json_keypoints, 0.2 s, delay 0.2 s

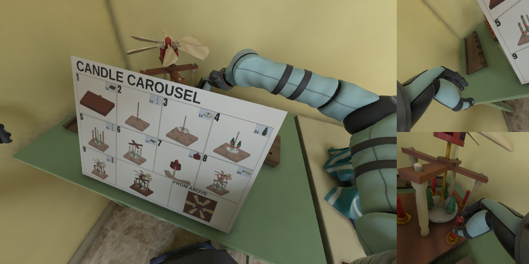R 647 -140 92, -3 45 -89, 100 8 0, 9, tips 13 27 105, 20 49 105, 5 47 106. L 490 333 130, 0 0 -100, -100 7 0, 27, tips 12 -19 104, 20 -59 105, 5 -59 105. Base. Head -14 32. Camera 252 -22 392, 61 -21 -77, -23 -97 8
{"right": {"points": [651.2, -193.9, 199.4, 632.7, -140.8, 92.4, 661.7, -138.5, 92.5], "thumb": [13.1, 26.6, 104.8], "index": [19.8, 49.0, 105.3], "middle": [5.0, 47.4, 105.8]}, "left": {"points": [490.5, 332.5, 250.2, 466.4, 334.5, 130.3, 513.4, 331.3, 130.1], "thumb": [12.4, -19.3, 104.0], "index": [19.8, -59.1, 105.4], "middle": [5.3, -59.0, 105.1]}, "base": [0.0, 0.0, 0.000], "head": [-0.249, 0.551]}

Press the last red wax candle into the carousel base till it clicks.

{"right": {"points": [651.3, -193.7, 192.9, 637.4, -140.1, 86.0, 657.3, -138.5, 86.0], "thumb": [13.1, 29.5, 104.0], "index": [19.4, 47.9, 105.3], "middle": [5.7, 45.0, 105.2]}, "left": {"points": [490.6, 332.4, 250.2, 466.4, 334.5, 130.3, 513.8, 331.3, 130.1], "thumb": [12.5, -18.4, 104.2], "index": [19.8, -58.9, 105.4], "middle": [5.3, -59.1, 105.0]}, "base": [0.1, 0.0, 0.000], "head": [-0.248, 0.551]}
